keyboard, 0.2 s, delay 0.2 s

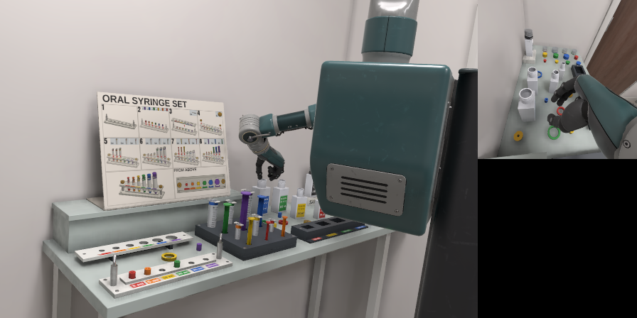R 116 248 1335, -11 89 44, 94 -5 33, 23, tips 15 28 125, 23 66 126, 7 66 125, -10 40 66, -21 39 60. Base. Camera 411, 1 15 99, 100 -10 0

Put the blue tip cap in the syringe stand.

> d20 f32 w24 e5 j1
